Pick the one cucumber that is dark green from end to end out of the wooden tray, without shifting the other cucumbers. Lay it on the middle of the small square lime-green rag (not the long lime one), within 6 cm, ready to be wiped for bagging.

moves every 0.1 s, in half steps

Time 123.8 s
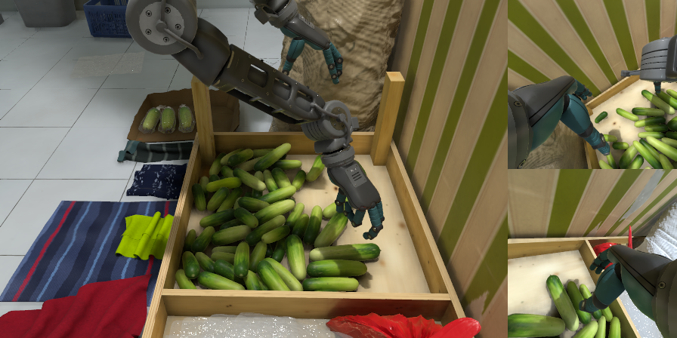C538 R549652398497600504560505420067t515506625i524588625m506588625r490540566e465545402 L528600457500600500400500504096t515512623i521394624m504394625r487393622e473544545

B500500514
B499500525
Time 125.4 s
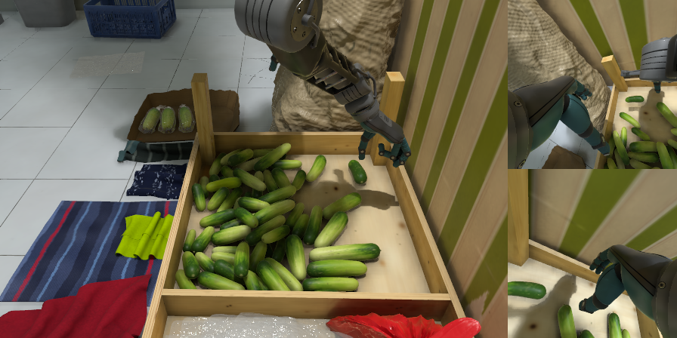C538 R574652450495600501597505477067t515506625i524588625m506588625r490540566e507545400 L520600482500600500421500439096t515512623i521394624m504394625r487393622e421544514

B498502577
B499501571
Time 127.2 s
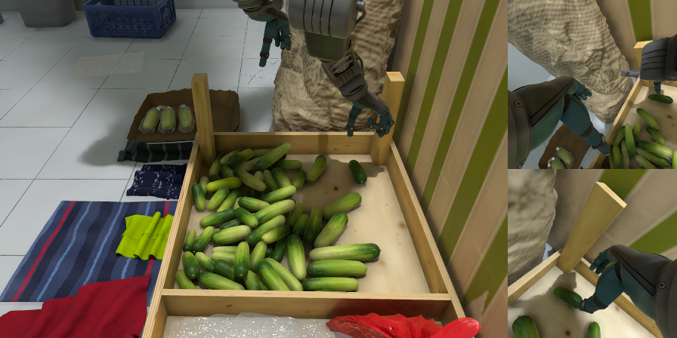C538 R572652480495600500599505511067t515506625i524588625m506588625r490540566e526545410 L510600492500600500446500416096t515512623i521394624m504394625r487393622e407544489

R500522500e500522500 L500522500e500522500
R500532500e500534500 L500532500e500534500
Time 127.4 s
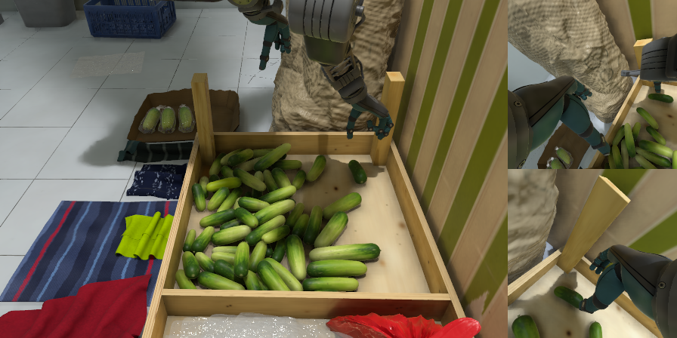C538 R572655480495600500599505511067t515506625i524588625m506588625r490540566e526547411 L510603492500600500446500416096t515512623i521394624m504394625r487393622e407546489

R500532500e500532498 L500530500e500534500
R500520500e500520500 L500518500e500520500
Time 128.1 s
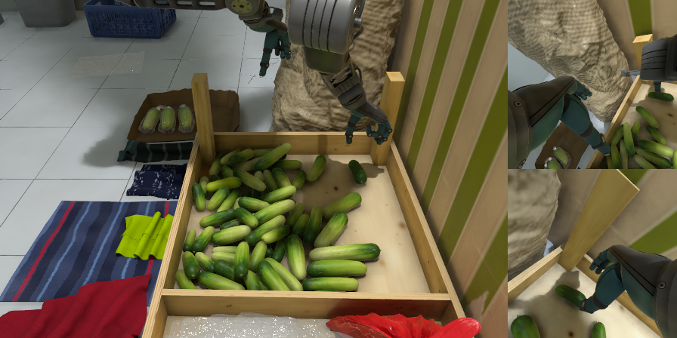C538 R572659480495600500599505511067t515506625i524588625m506588625r490540566e526552411 L510606492500600500446500416096t515512623i521394624m504394625r487393622e407550489

R500540500500498500500e539512510
R500562498500496500500e557518522
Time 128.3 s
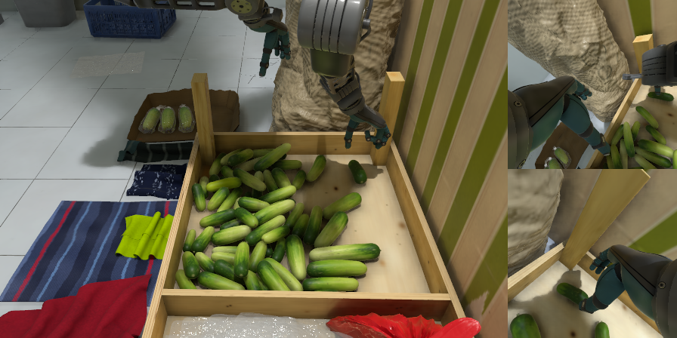C538 R572664480495600499599505512067t515506625i524588625m506588625r490540566e530553412 L510607492500600500446500416096t515512623i521394624m504394625r487393622e407550489

R500574498e562520536
R498580498500498502500e564520550
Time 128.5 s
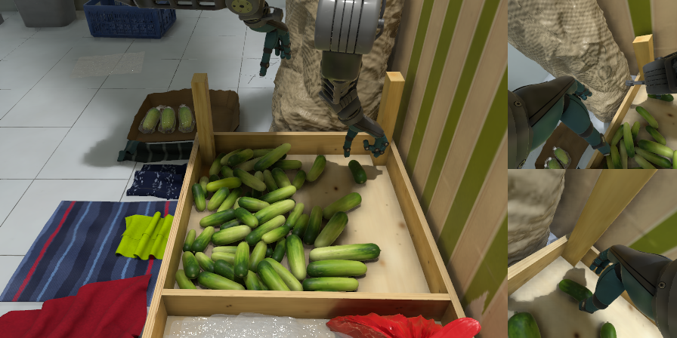C538 R572672480495600499599505513067t515506625i524588625m506588625r490540566e536555415 L510606492500600500446500416096t515512623i521394624m504394625r487393622e407550489

R498576498500498502500e554518559
R500562498e536514559
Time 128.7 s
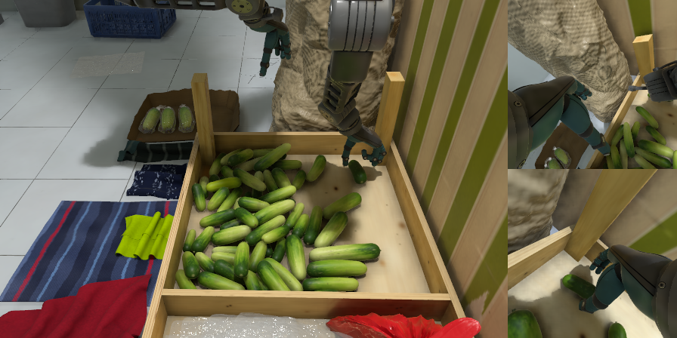C538 R571677480495600500599505513067t515506625i524588625m506588625r490540566e542557421 L510606492500600500446500416096t515512623i521394624m504394625r487393622e407550489

R502548500e518510552
R500536502e509508549
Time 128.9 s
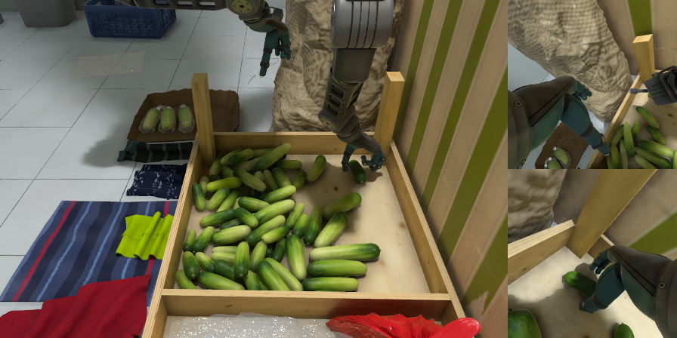C538 R572683480495600500599505513067t515506625i524588625m506588625r490540566e544558426 L510607492500600500446500416096t515512623i521394624m504394625r487393622e407550489

R500530502498500500500e507506544
R502518502
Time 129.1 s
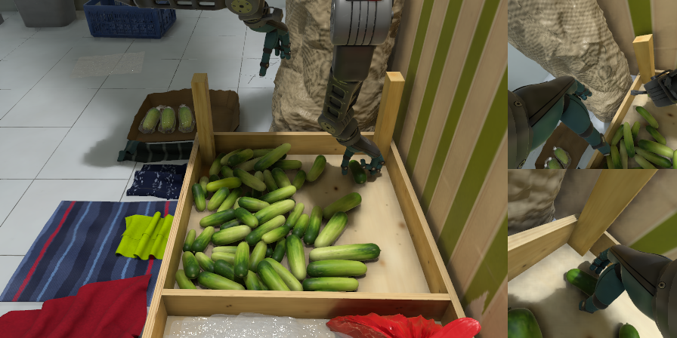C538 R572686480495600499599505513067t515506625i524588625m506588625r490540566e544558431 L510607492500600500446500416096t515512623i521394624m504394625r487393622e407550489

hold
hold
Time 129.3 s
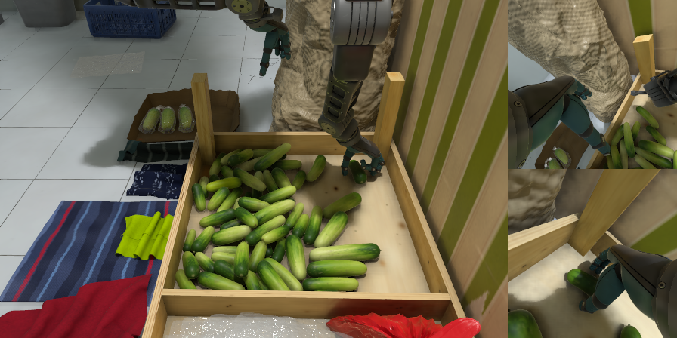C538 R572687480495600499599505513067t515506625i524588625m506588625r490540566e545559432 L510606492500600500446500416096t515512623i521394624m504394625r487393622e407550489

hold
hold
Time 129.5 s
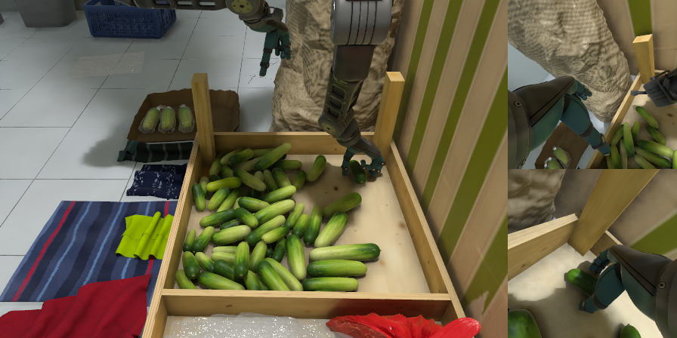C538 R572687480495600499599505513067t515506625i524588625m506588625r490540566e545559432 L510606492500600500446500416096t515512623i521394624m504394625r487393622e407550489

Rt500505500i500495500m500495500
hold
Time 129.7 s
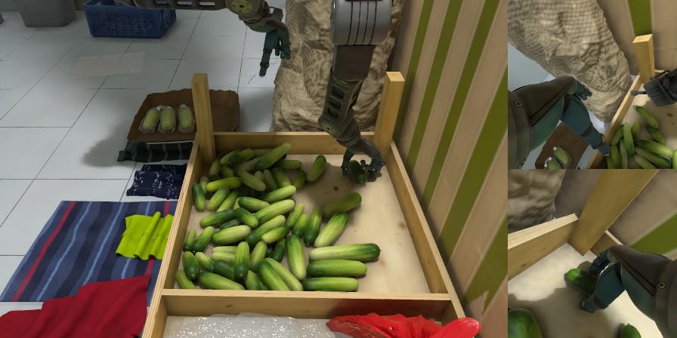C538 R572687480495600499599505513062t515508625i524585625m506585625r490540566e545559432 L510607492500600500446500416096t515512623i521394624m504394625r487393622e407550489

Ri500495500m500495500
Rt500504500i500495500m500495500
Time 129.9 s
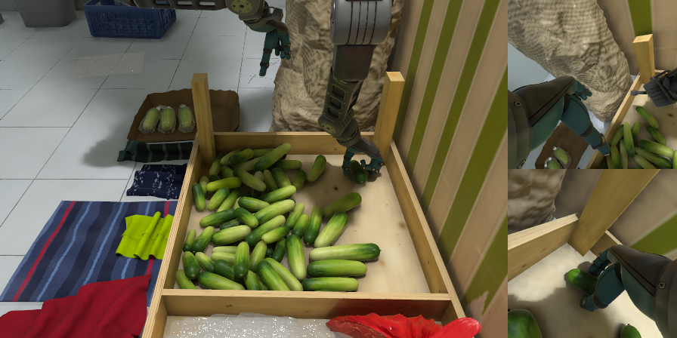C538 R572687480495600499599505513058t515510625i524583625m506583625r490540566e545559432 L510607492500600500446500416096t515512623i521394624m504394625r487393622e407550489

Rt500504500i500495500m500495500
Rt500504500i500495500m500495500
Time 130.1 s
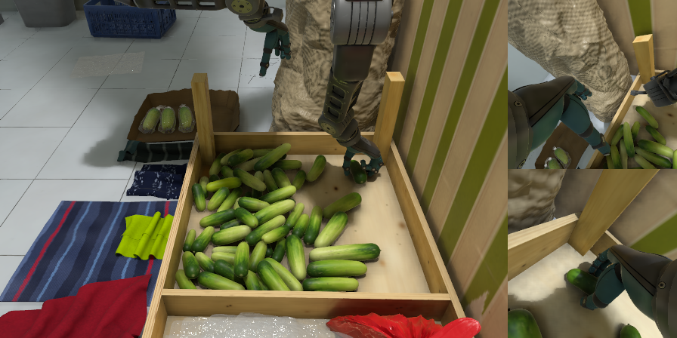C538 R572687480495600499599505513051t515513625i524579625m506579625r490540566e545559432 L510607492500600500446500416096t515512623i521394624m504394625r487393622e407550489

Rt500504500i500495500m500495500
Rt500504500i500495500m500495500
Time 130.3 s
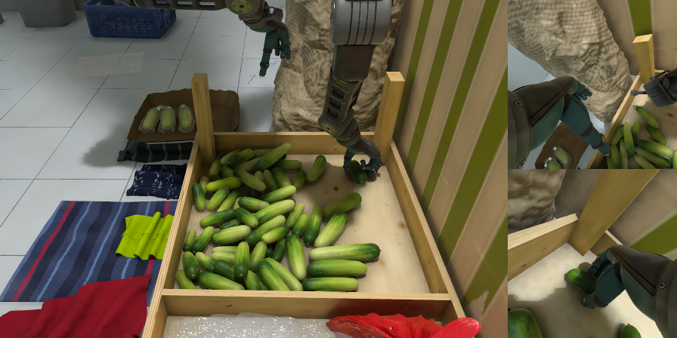C538 R572687480495600499599505513045t515515625i524576625m506576625r490540566e545559432 L510607492500600500446500416096t515512623i521394624m504394625r487393622e407550489

Rt500504500i500495500m500495500
Rt500504500i500495500m500495500
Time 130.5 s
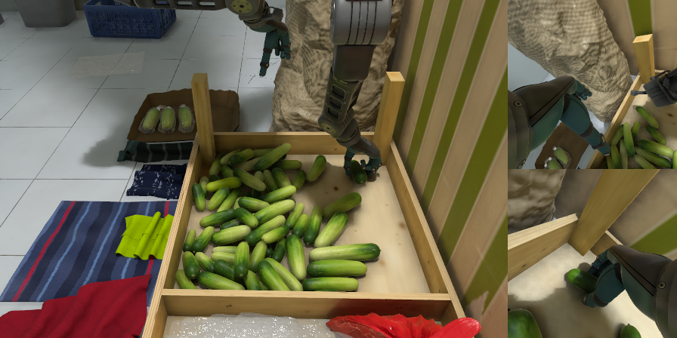C538 R572687480495600499599505513040t515518625i524573625m506573625r490540566e545559432 L510607492500600500446500416096t515512623i521394624m504394625r487393622e407550489

Rt500504500i500495500m500495500
Rt500505500i500495500m500495500
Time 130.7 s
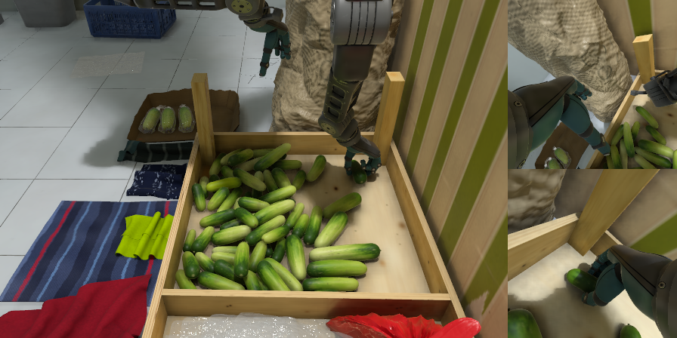C538 R572687480495600499599505513035t515520625i524570625m506570625r490540566e545559432 L510607492500600500446500416096t515512623i521394624m504394625r487393622e407550489

Rt500505500i500495500m500495500
Rt500504499i500499499m500499499
Rt500511498i499496499m500496498r500500498
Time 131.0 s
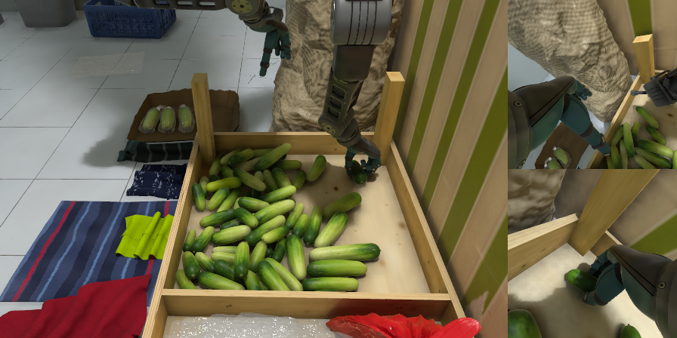C538 R572687480495600499599505513033t515520625i524568625m506568626r490540566e545559432 L510607492500600500446500416096t515512623i521394624m504394625r487393622e407550489

Rt501518496i499493498m500493497r500500497
R500490500t501519495i499491498m500491497r500500497
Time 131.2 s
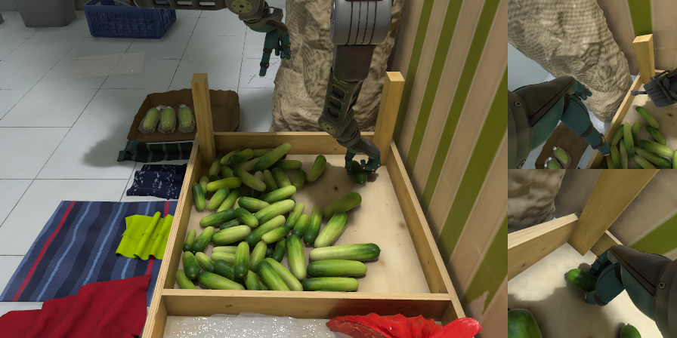C538 R572687480495600499599506513031t515522624i524568625m506569625r490541564e545559432 L510607492500600500446500416096t515512623i521394624m504394625r487393622e407550489

R500472500t502519496i499490498m500490497r500500497
R502450500r500500497
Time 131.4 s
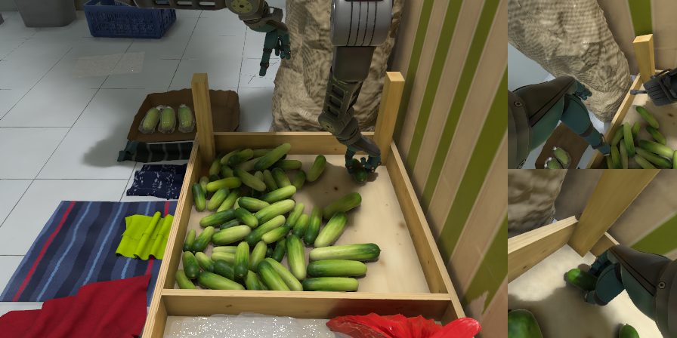C538 R572684480495600499599506513030t515523624i524568625m506568625r490541563e544558429 L510606492500600500446500416096t515512623i521394624m504394625r487393622e407550489

R502428500r500500497e504484419
R500410500r500500497e513478412
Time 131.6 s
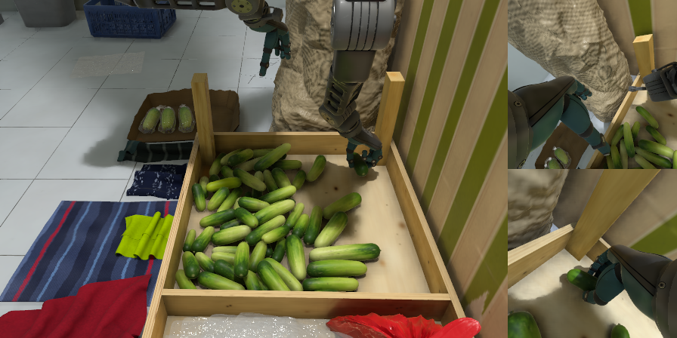C538 R572678480495600499599505513030t515523624i524568625m506568625r490541561e544557421 L510606492500600500446500416096t515512623i521394624m504394625r487393622e407550489

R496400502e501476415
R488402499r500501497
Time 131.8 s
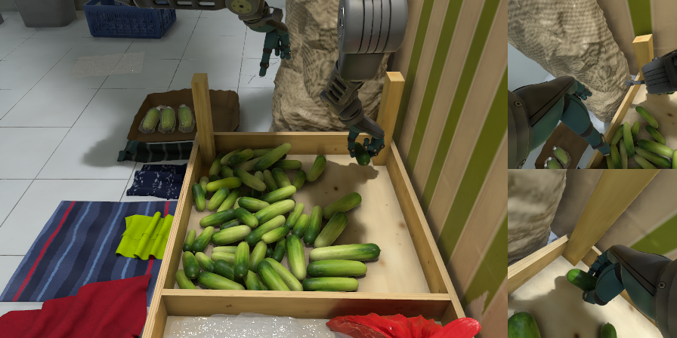C538 R572668480495600499599505513030t515523624i524568625m506568625r490541559e545554412 L510607492500600500446500416096t515512623i521394624m504394625r487393622e407550489

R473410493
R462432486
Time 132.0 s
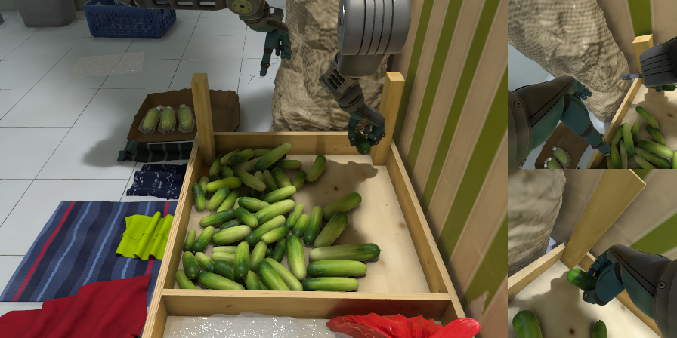C538 R570658480494600499599506513030t515523624i524568625m506568625r490541557e543552405 L510606492500600500446500416096t515512623i521394624m504394625r487393622e407550489

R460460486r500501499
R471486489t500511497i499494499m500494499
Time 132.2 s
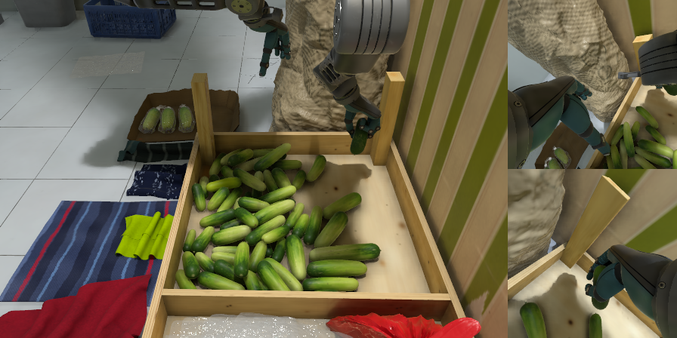C538 R566653478495600499599506513006t517539621i523559623m506560622r490542557e541550402 L510607492500600500446500416096t515512623i521394624m504394625r487393622e407550489

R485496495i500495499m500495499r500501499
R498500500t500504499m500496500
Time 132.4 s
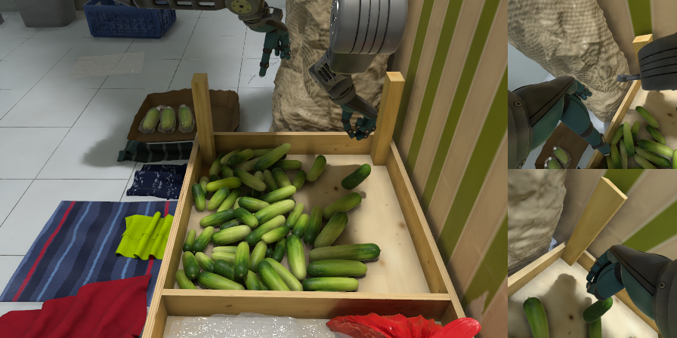C538 R564653477495600499599506513000t517543620i522556623m506557622r490543556e540549401 L510607492500600500446500416096t515512623i521394624m504394625r487393622e407550489

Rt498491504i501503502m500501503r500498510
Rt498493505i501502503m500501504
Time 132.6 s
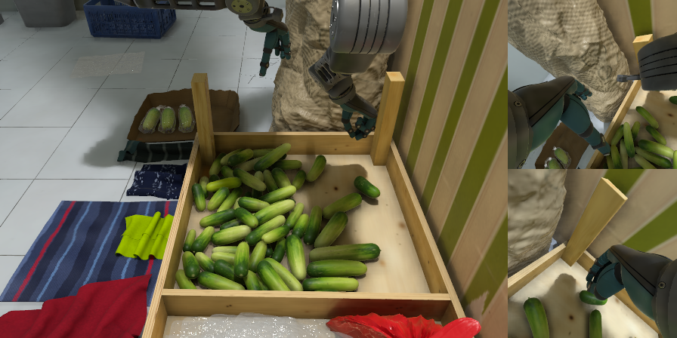C538 R564653478495600499599505513000t516542621i523556623m506556623r490542558e540549401 L510607492500600500446500416096t515512623i521394624m504394625r487393622e407550489

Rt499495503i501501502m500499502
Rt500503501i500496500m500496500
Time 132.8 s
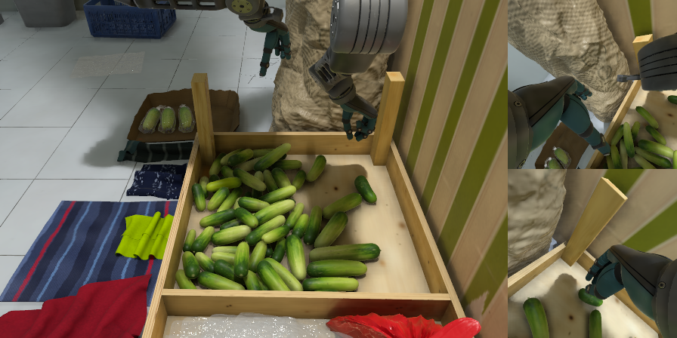C538 R564653477495600499599505513006t515536624i524558626m506556625r490540566e540550401 L510607492500600500446500416096t515512623i521394624m504394625r487393622e407550489

Rt500505500i500494500m500495500
Rt500501500i500498500m500501500
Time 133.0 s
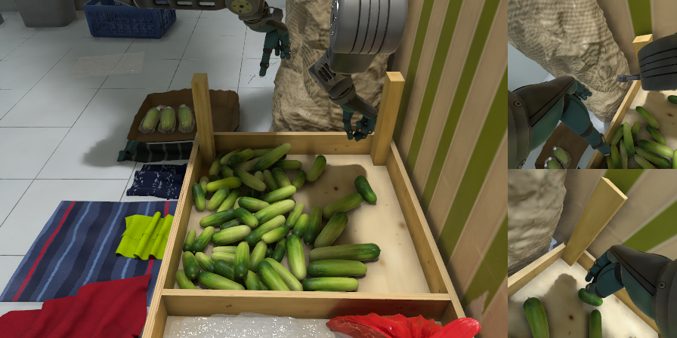C538 R564653478495600499599506513000t515539624i524555626m506553625r490541566e540550401 L510607492500600500446500416096t515512623i521394624m504394625r487393622e407550489

R505510491t500484500i500516500m500518500
R510522479500498500500t500471500i501525500m500527500
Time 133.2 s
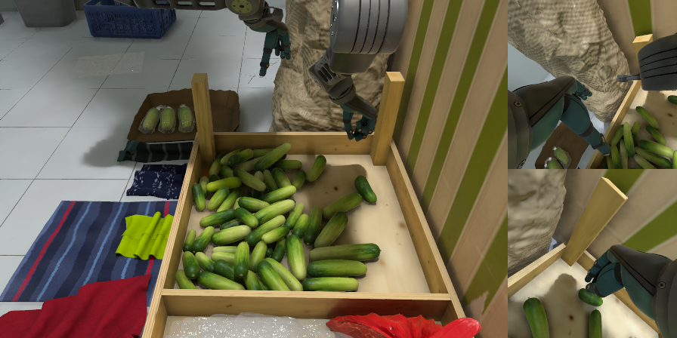C538 R564654477495600499599506513007t515536624i524558626m506558625r490541566e540550401 L510607492500600500446500416096t515512623i521394624m504394625r487393622e407550489

R520540462500494500500t500470500i500528500m500529500
R527554451502492500500i500520500m500519500
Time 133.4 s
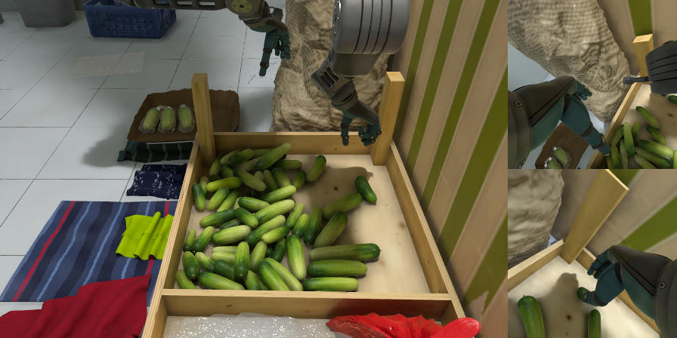C538 R565657474495600499599506515049t515515625i524577626m506579626r490541566e541549400 L510607492500600500446500416096t515512623i521394624m504394625r487393622e407550489

R533568446502492500500
R531576448500492500500
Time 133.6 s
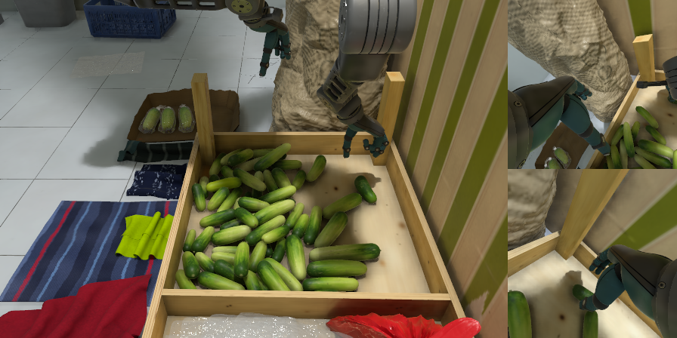C538 R569664468495600499598505518065t515507625i524587626m506587625r490541566e543549400 L510607492500600500446500416096t515512623i521394624m504394625r487393622e407550489

R522580463500494500500
R512580481500496500500e514522553
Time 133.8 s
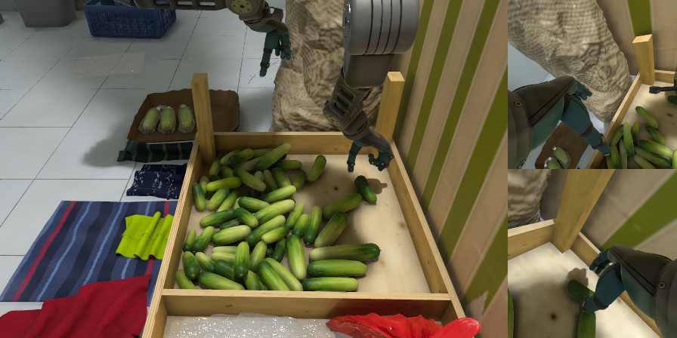C538 R572672464495600499598505520067t515506624i524588626m506588625r490541566e545551404 L510606492500600500446500416096t515512623i521394624m504394625r487393622e407550489

R503570494
R502554500500498500500
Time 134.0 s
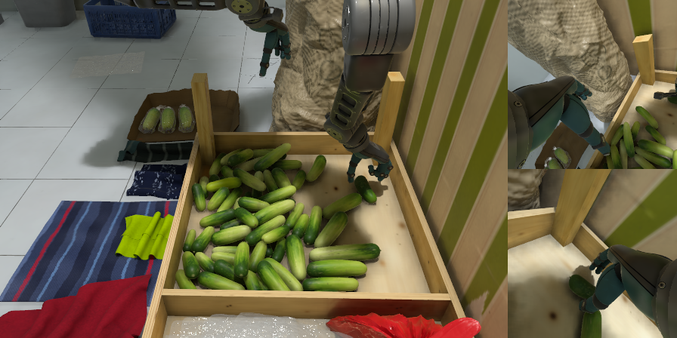C538 R572680463495600499598505521067t515506624i524588626m506588625r490541566e546554410 L510607492500600500446500416096t515512623i521394624m504394625r487393622e407550489

R500540500
R502534498
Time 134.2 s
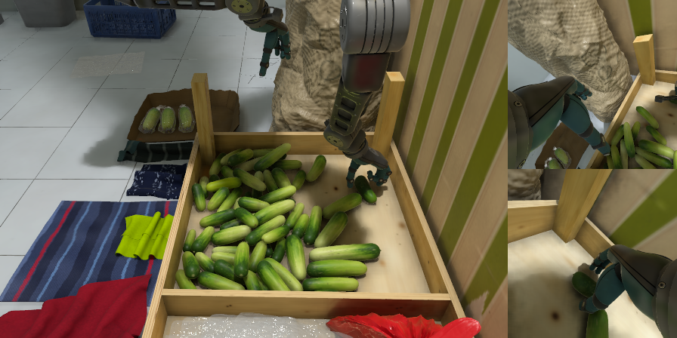C538 R572684463495600499597505522067t515506624i524588626m506588625r490541566e546555415 L510607492500600500446500416096t515512623i521394624m504394625r487393622e407550489

R502522496
R500510500
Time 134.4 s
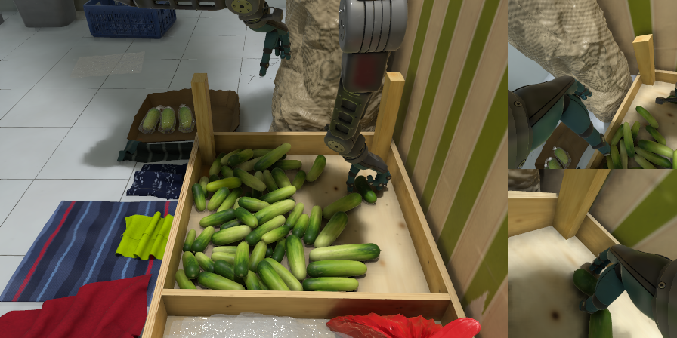C538 R572687463495600499598505522067t515506624i524588626m506588625r490541566e546556418 L510607492500600500446500416096t515512623i521394624m504394625r487393622e407550489

hold
hold
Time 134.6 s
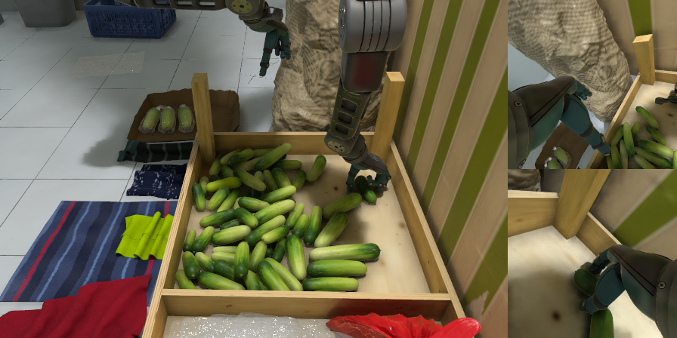C538 R572687463495600499597505522067t515506624i524588626m506588625r490541566e546556419 L510607492500600500446500416096t515512623i521394624m504394625r487393622e407550489

hold
Rt500505500i500497500m500495500
hold
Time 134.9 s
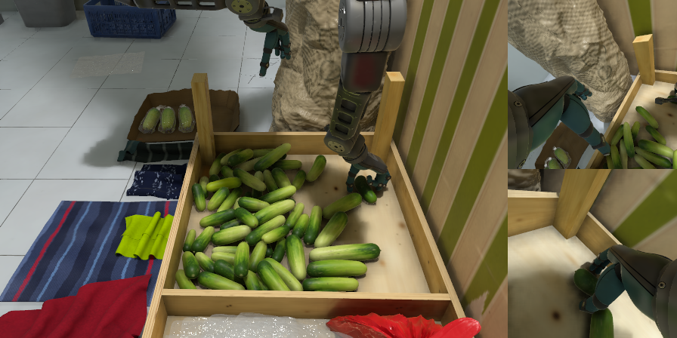C538 R572687463495600499597505522065t515507624i524587626m506587625r490541566e546556419 L510607492500600500446500416096t515512623i521394624m504394625r487393622e407550489

Rt500505500i500497500m500495500
Rt500504500i500497500m500495500
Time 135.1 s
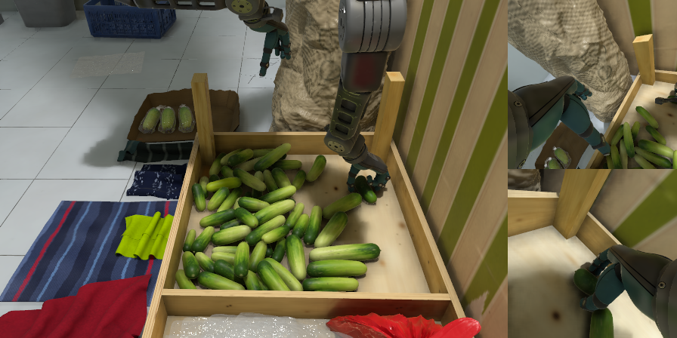C538 R572687463495600499597505522059t515510624i524585626m506583625r490541566e546556419 L510607492500600500446500416096t515512623i521394624m504394625r487393622e407550489

Rt500504500i500497500m500495500
Rt500504500i500496500m500495500
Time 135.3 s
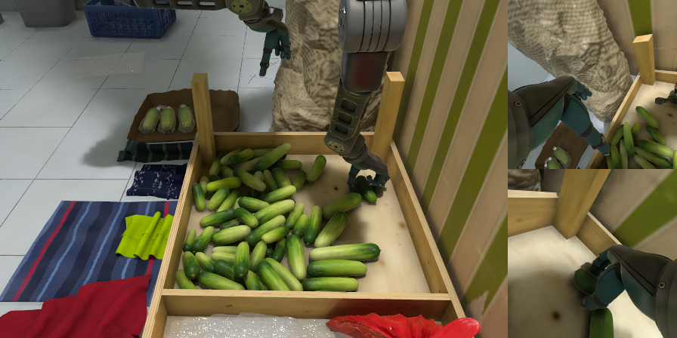C538 R572687463495600499597505522054t515513624i524583626m506580625r490541566e546556418 L510607492500600500446500416096t515512623i521394624m504394625r487393622e407550489

Rt500504500i500496500m500495500
Rt500504500i500496500m500495500
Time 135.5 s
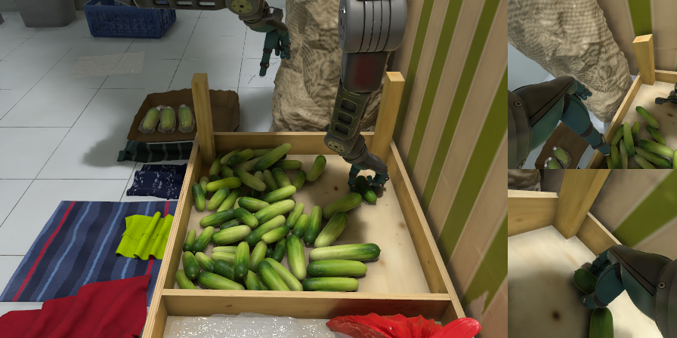C538 R572687463495600499597505522049t515515624i524581626m506577625r490541566e546556418 L510607492500600500446500416096t515512623i521394624m504394625r487393622e407550489

Rt500504500i500495500m500495500
Rt500504500i500494500m500495500
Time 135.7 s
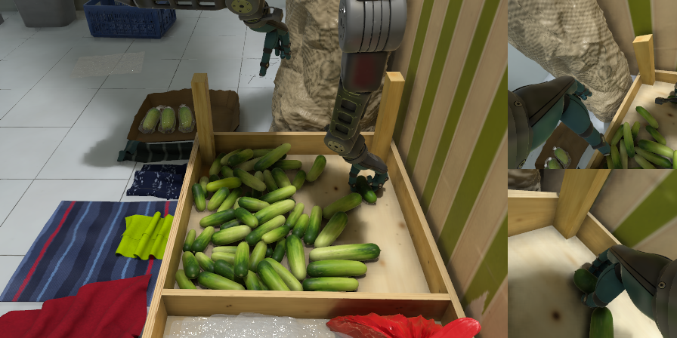C538 R572687463495600499597505522043t515517624i524578626m506574625r490541566e546556418 L510607492500600500446500416096t515512623i521394624m504394625r487393622e407550489

Rt500504500i500494500m500495500
Rt500504500i500493500m500495500
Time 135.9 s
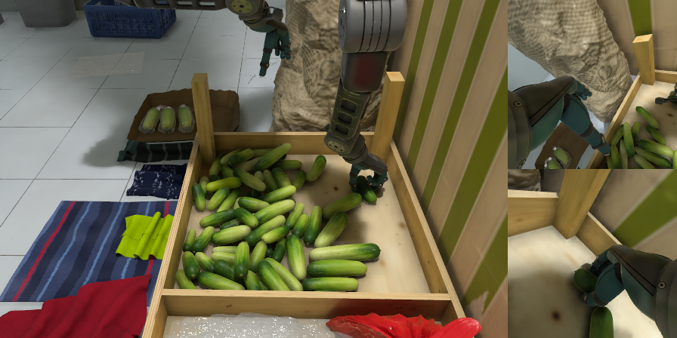C538 R572687463495600499597505522038t515520625i524574626m506570625r490541566e546556418 L510607492500600500446500416096t515512623i521394624m504394625r487393622e407550489

Rt500504500i500493500m500495500
Rt500499500i500493500m500499500
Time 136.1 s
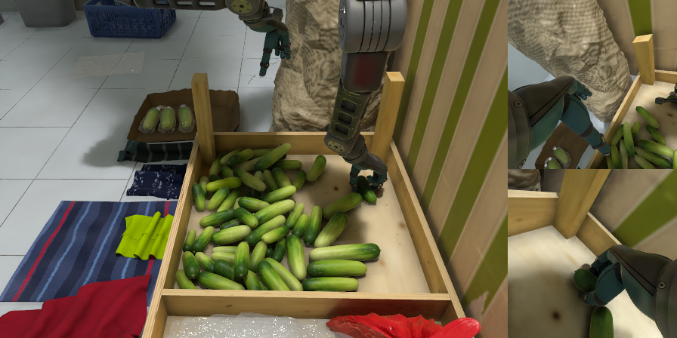C538 R572687463495600499597505522034t515520625i524570626m506569626r490541566e546556418 L510607492500600500446500416096t515512623i521394624m504394625r487393622e407550489

R500494500t500503499i499497499m500498499
R500478498t501512498i499496498m500495498r500500498
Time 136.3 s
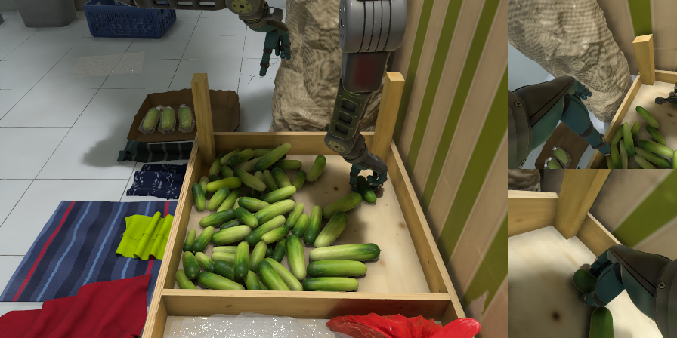C538 R572686463495600499597505522034t515519625i524568626m506568626r490541566e546556418 L510607492500600500446500416096t515512623i521394624m504394625r487393622e407550489

R500458498t502520496i499494498m500492497r500500497
R500432498t502521495i499491498m500491497r500500497
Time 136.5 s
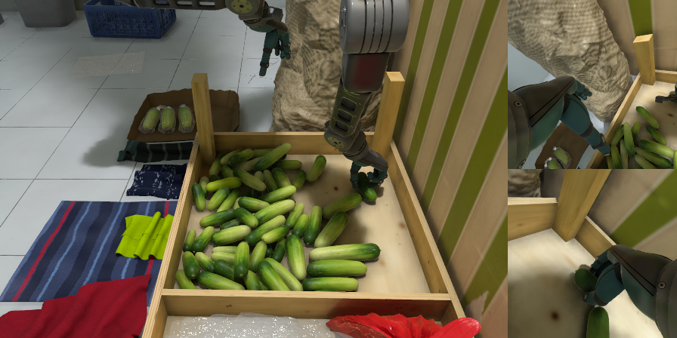C538 R572683463495600499597505522032t515522624i524569625m506568625r490541564e546555413 L510607492500600500446500416096t515512623i521394624m504394625r487393622e407550489

R498414498i499490498m499490497r500500497
R496400500r500500497e503460415
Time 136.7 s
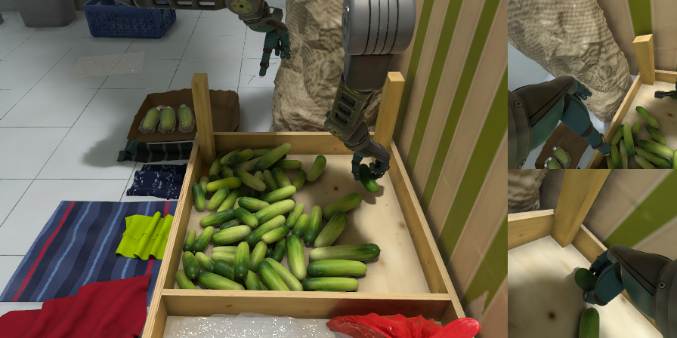C538 R572674463495600499597505522030t516523624i524569625m506568625r490541562e545551405 L510607492500600500446500416096t515512623i521394624m504394625r487393622e407550489

R490398503m499490496r500500497e506458423
R478402500m500490496r500500497e501458434
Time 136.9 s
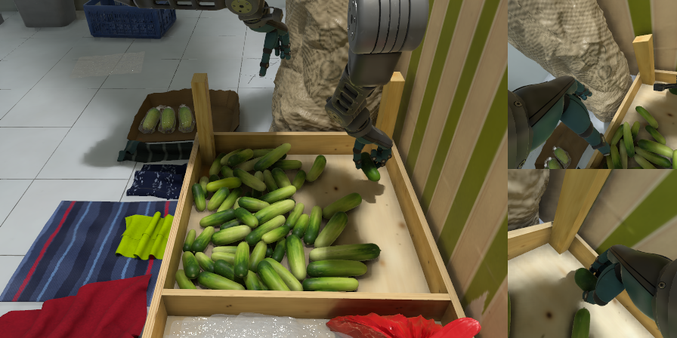C538 R572666463495600499598505522030t516523624i524568626m506567626r490541561e546547397 L510607492500600500446500416096t515512623i521394624m504394625r487393622e407550489

R465418496e490464445
R459448490t500518496r500501497e484474463
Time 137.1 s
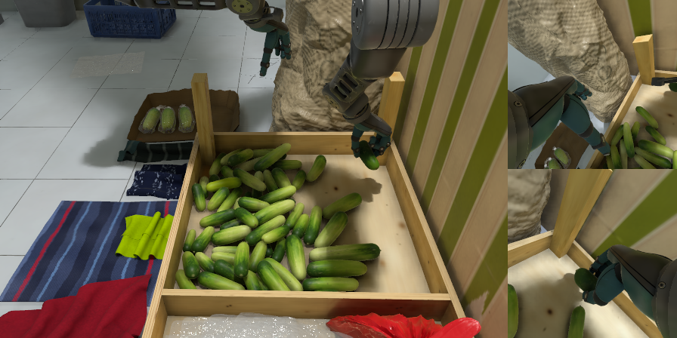C538 R568655463495600499597505522030t516523624i524568626m506567625r490541559e545543391 L510606492500600500446500416096t515512623i521394624m504394625r487393622e407550489

R463478490
R477494494
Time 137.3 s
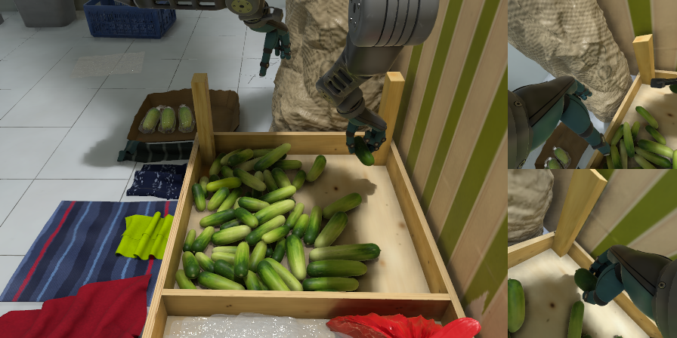C538 R564652461495600499597505522030t515523624i524568625m506567625r490541557e543542389 L510606492500600500446500416096t515512623i521394624m504394625r487393622e407550489

Rr500501499
hold
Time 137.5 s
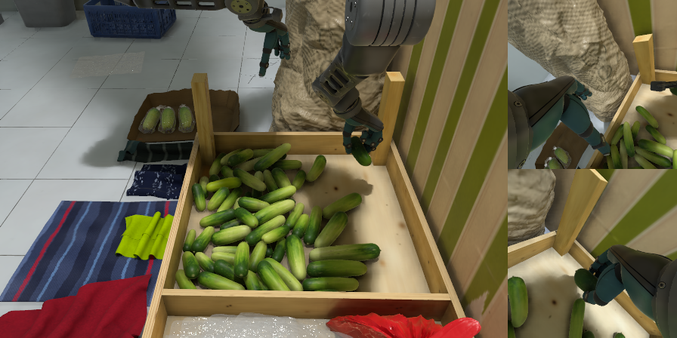C538 R563652461495600499597505522030t515523624i524568625m506567625r490542556e543541388 L510607492500600500446500416096t515512623i521394624m504394625r487393622e407550489

hold
hold
